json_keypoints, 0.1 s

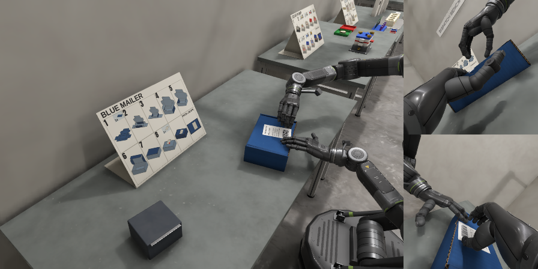R 467 13 889, -2 58 -82, -4 82 58, 44, tips 15 18 125, 21 76 126, 4 77 125, -12 76 121, -27 79 110. L 422 86 810, 73 0 -68, -68 2 -73, 64, tips 116 -42 49, 19 -120 118, 3 -122 122, -8 -118 117, -31 -112 97. Base. Camera 428 1034 1550, 31 -74 -60, -92 -39 1
{"right": {"points": [468.9, -55.7, 987.2, 468.2, -12.7, 870.7, 466.0, 39.3, 907.3], "thumb": [14.9, 17.7, 124.6], "index": [21.0, 76.1, 125.6], "middle": [3.5, 76.6, 125.1], "ring": [-12.3, 76.3, 121.3], "little": [-27.5, 78.5, 109.5]}, "left": {"points": [334.0, 86.3, 891.1, 393.6, 86.8, 778.8, 450.8, 85.3, 840.7], "thumb": [115.7, -41.5, 49.1], "index": [19.2, -119.5, 117.6], "middle": [3.0, -122.1, 121.8], "ring": [-8.2, -118.0, 117.0], "little": [-31.4, -111.6, 97.1]}, "base": [0.0, 0.0, 0.000]}

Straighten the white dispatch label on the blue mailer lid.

{"right": {"points": [467.2, -50.3, 979.7, 465.3, 3.3, 870.1, 463.7, 38.9, 896.5], "thumb": [17.2, 29.4, 123.5], "index": [21.0, 76.3, 125.6], "little": [-28.0, 79.2, 109.0]}, "left": {"points": [336.5, 85.2, 885.4, 396.9, 85.3, 775.9, 446.3, 82.9, 825.6], "thumb": [115.9, -41.8, 48.8], "index": [13.7, -115.9, 119.1], "middle": [-2.6, -109.5, 124.8], "ring": [-20.4, -116.5, 116.5], "little": [-31.2, -111.2, 97.4]}}
